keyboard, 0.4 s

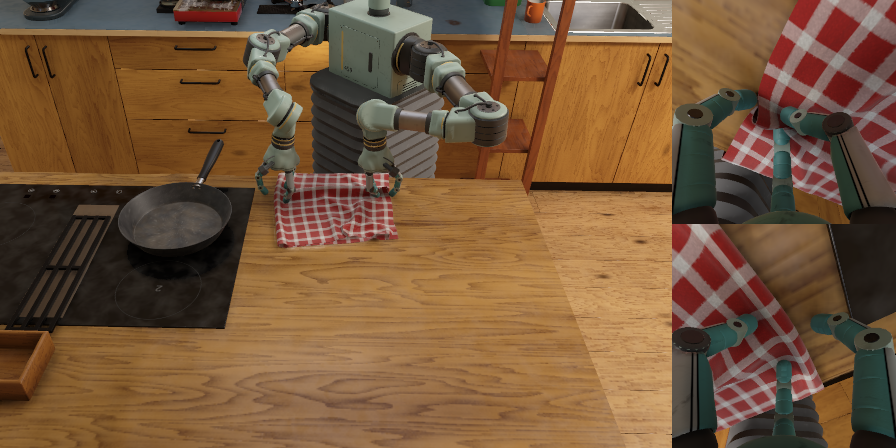R -150 963 1375, -11 99 0, -53 -6 85, 59, tips 0 -38 147, 33 19 147, -32 19 146. L 120 965 1373, 9 100 0, -51 4 -86, 22, tips 0 5 144, 33 -19 147, -10 -9 145. Camera 980, 0 62 79, 100 -1 0

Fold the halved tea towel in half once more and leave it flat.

R> f2 w1 L> x15
